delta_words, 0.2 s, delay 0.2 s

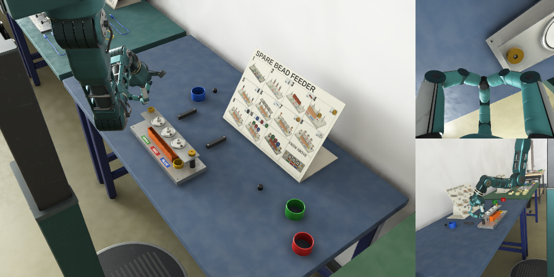R -268 985 1260, 0 100 1, -49 0 -87, 13, tips 0 -16 135, 11 7 135, -13 7 135. Base. Camera 1078, -1 69 73, 100 1 0

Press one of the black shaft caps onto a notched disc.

R right 51 up 29 near 75 tipnear 1 cw 4 close 13t500507496i489494492m511493492 B500500500
